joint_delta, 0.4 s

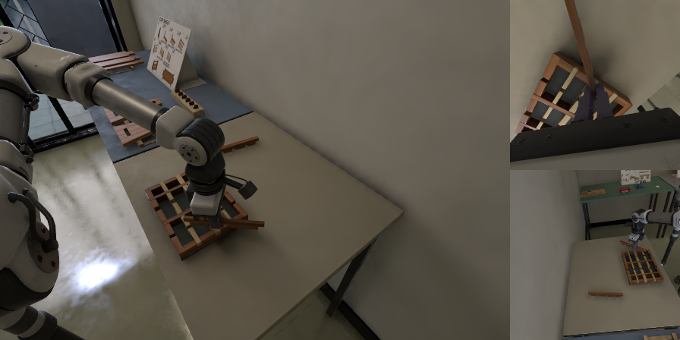R joints -80 109 95 143 82 73 -17, 531 48 74, 0 1 -100, -69 -72 -1, 7. Torso joints 608. Base. Camera 391 -282 542, 46 59 -67, 78 -62 -1

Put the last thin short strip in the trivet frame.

R452474490506509523389493
